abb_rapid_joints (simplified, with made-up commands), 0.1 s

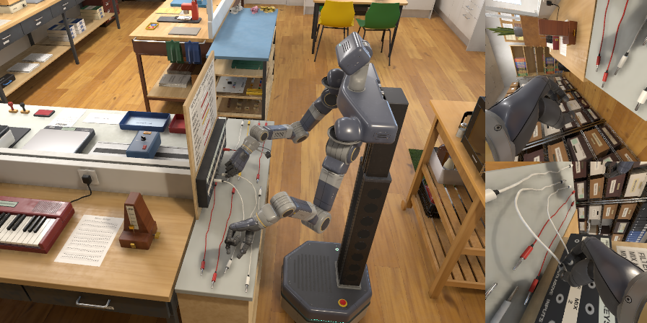R joints 18 33 -58 93 30 -54 -58, 545 46 105, 69 -1 -72, 1 100 0, 2, tips 13 34 124, 17 58 126, 7 45 63, -10 43 55, -22 42 51. L joints 55 29 -4 103 25 -80 -79, 445 563 189, 25 66 -71, -93 36 1, 13, tips 16 -27 124, 16 -66 125, 7 -43 74, -9 -40 66, -22 -39 60. Torso joints 664. Base. Camera 316 1390 1222, 9 -79 -61, -99 -11 -1
T_ROB_R: MoveAbsJ [17.8,33.5,-58.1,92.8,30.2,-54.2,-58.4], v10, fine, tool0;
T_ROB_R: g_MoveTo 2.1;
T_ROB_R: Set_thumb [12.8,34.4,124.3];
T_ROB_R: Set_index [16.7,57.7,125.6];
T_ROB_R: Set_middle [6.8,45.3,62.8];
T_ROB_R: Set_ring [-9.8,43.3,55.5];
T_ROB_R: Set_little [-21.9,41.9,50.9];
T_ROB_L: MoveAbsJ [55.3,29.2,-4.4,102.8,25.3,-80.5,-79.4], v10, fine, tool0;
T_ROB_L: g_MoveTo 12.5;
T_ROB_L: Set_thumb [15.6,-27.4,124.1];
T_ROB_L: Set_index [15.6,-66.3,125.1];
T_ROB_L: Set_middle [6.6,-43.4,73.7];
T_ROB_L: Set_ring [-9.5,-39.9,65.6];
T_ROB_L: Set_little [-21.6,-39.1,59.9];
Set_torso [664.1];
Set_base [0.0,0.0,0.0];

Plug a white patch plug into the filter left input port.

T_ROB_R: MoveAbsJ [17.6,33.8,-57.9,92.1,30.5,-53.8,-58.6], v30, fine, tool0;
T_ROB_R: g_MoveTo 0.0;
T_ROB_R: Set_thumb [14.2,45.8,120.8];
T_ROB_R: Set_index [17.7,47.7,122.1];
T_ROB_R: Set_ring [-10.0,43.1,55.6];
T_ROB_R: Set_little [-21.5,41.8,51.1];
T_ROB_L: MoveAbsJ [55.2,29.3,-4.5,102.6,25.2,-80.4,-79.3], v10, fine, tool0;
T_ROB_L: Set_thumb [16.1,-27.4,124.0];
T_ROB_L: Set_index [15.5,-66.0,125.0];
T_ROB_L: Set_middle [6.6,-43.5,73.8];
T_ROB_L: Set_little [-21.0,-38.8,59.7];
Set_base [0.1,0.0,0.0];
